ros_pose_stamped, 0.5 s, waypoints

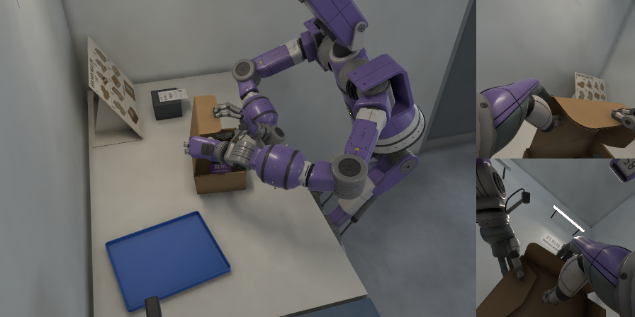R 528 32 202, 100 -2 -3, 3 2 100, 73, tips 15 5 124, 21 92 125, 2 95 123, -12 95 120. L 609 87 191, 5 -84 -55, -96 11 -25, 1, tips 17 -36 124, 22 -53 125, 5 -52 123, -12 -51 119. Base. Camera 758 1210 1063, -19 -74 -64, -97 25 0
right_pose: {position: {x: 0.5279, y: 0.0318, z: 0.2022}, orientation: {x: 0.507, y: 0.507, z: 0.481, w: 0.505}}
right_gripper: {position: 0.0734}
right_thumb: {thumb_x: 0.0152, thumb_y: 0.0054, thumb_z: 0.1242}
right_index: {index_x: 0.0209, index_y: 0.0923, index_z: 0.1248}
right_middle: {middle_x: 0.0021, middle_y: 0.0953, middle_z: 0.1234}
right_ring: {ring_x: -0.0117, ring_y: 0.0948, ring_z: 0.1196}
left_pose: {position: {x: 0.6088, y: 0.0872, z: 0.1908}, orientation: {x: 0.541, y: -0.694, z: 0.393, w: 0.268}}
left_gripper: {position: 0.0013}
left_thumb: {thumb_x: 0.0167, thumb_y: -0.0361, thumb_z: 0.1241}
left_index: {index_x: 0.0217, index_y: -0.0528, index_z: 0.1249}
left_middle: {middle_x: 0.0049, middle_y: -0.0520, middle_z: 0.1225}
left_ring: {ring_x: -0.0120, ring_y: -0.0515, ring_z: 0.1193}
base: {forward: 0.0000, left: 0.0000, turn_left: 0.000}

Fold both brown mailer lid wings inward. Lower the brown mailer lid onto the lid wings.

right_pose: {position: {x: 0.5142, y: 0.0348, z: 0.2049}, orientation: {x: 0.507, y: 0.508, z: 0.480, w: 0.505}}
right_gripper: {position: 0.0654}
right_thumb: {thumb_x: 0.0153, thumb_y: 0.0055, thumb_z: 0.1242}
right_index: {index_x: 0.0210, index_y: 0.0838, index_z: 0.1259}
right_middle: {middle_x: 0.0042, middle_y: 0.0890, middle_z: 0.1248}
right_ring: {ring_x: -0.0116, ring_y: 0.0897, ring_z: 0.1213}
left_pose: {position: {x: 0.6088, y: 0.0871, z: 0.1903}, orientation: {x: 0.542, y: -0.693, z: 0.392, w: 0.268}}
left_gripper: {position: 0.0000}
left_thumb: {thumb_x: 0.0235, thumb_y: -0.0740, thumb_z: 0.1031}
left_index: {index_x: 0.0198, index_y: -0.0341, index_z: 0.1160}
left_middle: {middle_x: 0.0050, middle_y: -0.0378, middle_z: 0.1135}
left_ring: {ring_x: -0.0109, ring_y: -0.0467, ring_z: 0.1171}
base: {forward: 0.0000, left: -0.0003, turn_left: 0.000}
